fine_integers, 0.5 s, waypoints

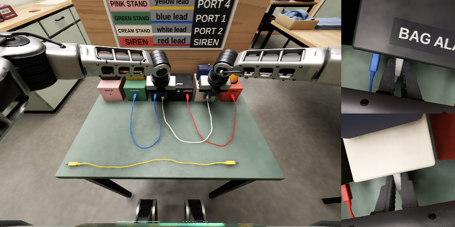R 547 -168 57, 34 -1 -94, -1 -100 0, 11. L 547 37 56, 35 0 -94, -1 -100 0, 11. Base. Head 0 50. Camera 117 0 447, 64 0 -77, 0 -100 0
54750,-16818,5679,30903,-221,5499,1079,54701,3650,5565,-30897,117,-5509,1079,0,0,0,9,8790

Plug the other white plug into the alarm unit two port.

54550,-16817,5590,30926,-221,5364,2579,54503,3649,5566,-30897,111,-5490,2179,1,0,-1,9,8785
